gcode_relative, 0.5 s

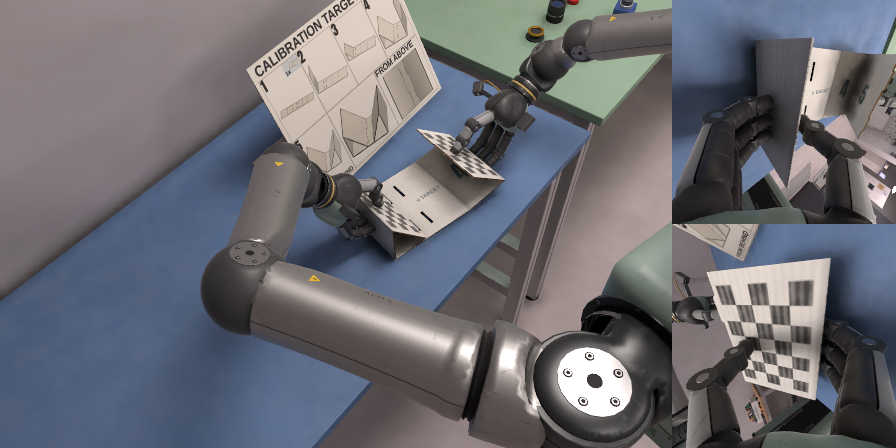R 609 -157 58, 0 84 -54, 0 -54 -84, 68, tips 0 -45 145, 23 40 147, 0 40 147, -23 40 147. L 609 81 65, 0 -61 -79, 0 -79 61, 24, tips 0 21 145, 23 -20 146, 0 -20 147, -23 -20 146. Base. Camera -34 549 1020, 53 -33 -78, -58 -81 -6

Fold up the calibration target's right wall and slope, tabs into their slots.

T1 G91 G1 X-1.4 Y28.8 Z16.0 A-16.2 B0.2 C0.1 S22.1
T1 M100 (thumb) 0.0 37.0 -7.0
T1 M100 (index) 0.0 -16.8 -2.8
T1 M100 (middle) 0.0 -16.5 -3.1
T1 M100 (ring) 0.0 -16.6 -2.8
T2 G91 G1 X0.0 Y0.5 Z0.0 A0.0 B0.0 C0.0 S8.5
T2 M100 (thumb) 0.0 0.5 0.9
